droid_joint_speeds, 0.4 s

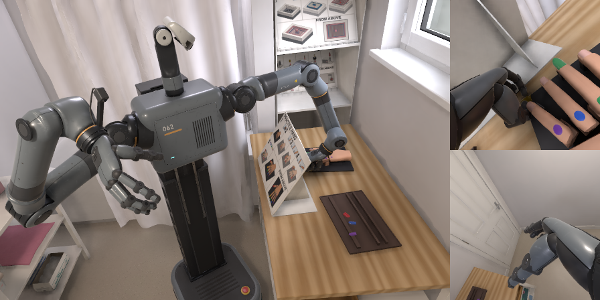R joints 28 69 23 122 -93 91 -89, 449 -187 576, 23 77 -59, 88 -43 -22, 96, tips 17 -13 122, 29 106 123, 6 107 125, -18 107 121. L joints 11 99 -98 77 -26 58 -11, 88 568 12, 0 0 -100, 58 82 0, 2, tips 17 -32 107, 25 -57 109, 6 -44 70, -13 -41 62. Torso joints 755. Base. Camera 965 -244 953, -76 33 -56, 46 88 -11

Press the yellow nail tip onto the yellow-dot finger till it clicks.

[0.00, 0.00, 0.00, 0.00, 0.00, 0.00, 0.00, 0.00, 0.000, 0.000, 0.000, 0.000, 0.000, 0.000, 0.000, 0.000, 0.000, 0.000, 0.000, 0.000, 0.03, 0.00, 0.01, 0.01, -0.03, 0.01, 0.05, 1.00, 0.000, 0.000, 0.000, 0.000, 0.000, 0.000, 0.000, 0.000, 0.000, 0.000, 0.000, 0.000, 0.000, 0.000, 0.000, 0.000]
